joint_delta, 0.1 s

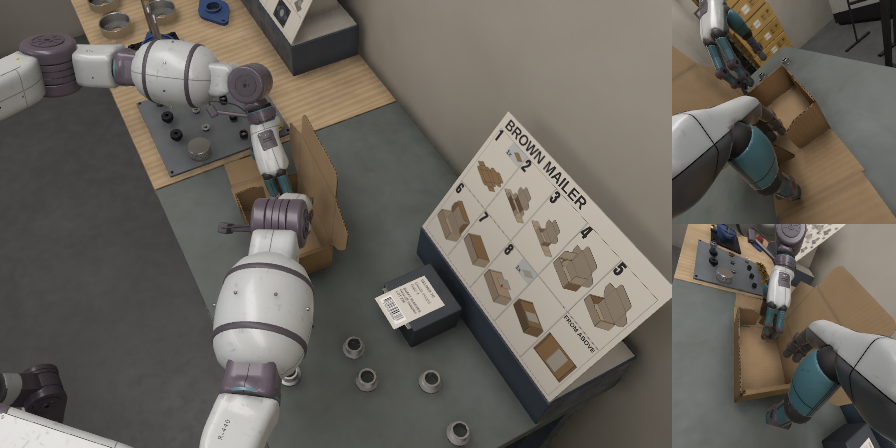R joints 110 48 -84 107 80 -56 7, 731 -86 122, 0 -2 -100, 61 80 -2, 95, tips 21 4 153, 30 117 155, 6 120 154. L joints 94 42 -70 83 107 -66 -66, 780 127 28, 7 -9 -99, 8 99 -8, 88, tips 19 -5 155, 31 -114 156, 6 -113 156. Torso joints 426. Base. Camera 488 -785 1201, 26 53 -81, 90 -44 0

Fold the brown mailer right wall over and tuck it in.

R491492509467570496367489t500507500i500495500m500495500 L502502504503503495503531t504528493i499495499m500494499 B500500500
